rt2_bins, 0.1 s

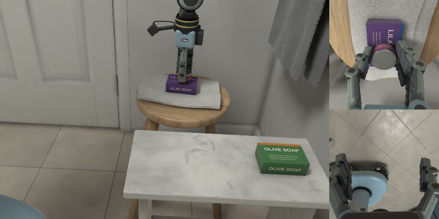R 628 -243 677, -1 0 -100, 0 -100 0, 104. L 82 715 522, 0 0 -100, -62 79 0, 38. Camera 645 97 955, -60 58 -56, 68 73 4

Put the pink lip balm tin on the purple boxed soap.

0 128 128 128 128 128 128 0 129 128 126 128 128 128 171
